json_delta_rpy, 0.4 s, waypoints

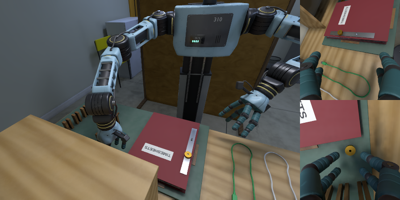R 591 -346 52, -1 0 -100, 92 -39 -1, 40, tips 19 -28 131, 19 28 131, -19 28 131, -19 -28 131. L 477 80 140, 33 -59 -74, -93 -5 -37, 112, tips 18 66 131, 19 -66 131, -19 -67 131, -19 66 131. Base. Camera 901 -129 519, -80 -17 -57, -18 98 -5

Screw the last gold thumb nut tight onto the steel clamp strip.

{"right": {"position": {"x": -0.3, "y": -0.1, "z": -28.3}, "rotation": {"roll": -0.3, "pitch": -0.4, "yaw": -0.1}, "thumb": {"thumb_x": -0.2, "thumb_y": -0.1, "thumb_z": -0.1}, "index": {"index_x": 0.0, "index_y": -0.1, "index_z": 0.1}, "middle": {"middle_x": 0.0, "middle_y": -0.7, "middle_z": -0.1}, "ring": {"ring_x": 0.0, "ring_y": 0.8, "ring_z": -0.1}}, "left": {"position": {"x": -0.1, "y": -0.2, "z": 0.0}, "rotation": {"roll": 0.0, "pitch": -0.1, "yaw": 0.0}, "thumb": {"thumb_x": 0.0, "thumb_y": -0.1, "thumb_z": 0.0}, "index": {"index_x": 0.0, "index_y": -0.4, "index_z": -0.1}, "middle": {"middle_x": 0.0, "middle_y": 0.1, "middle_z": 0.1}, "ring": {"ring_x": 0.0, "ring_y": 0.2, "ring_z": -0.1}}, "base": {"forward": 0.0, "left": 0.1, "turn_left": 0.0}}
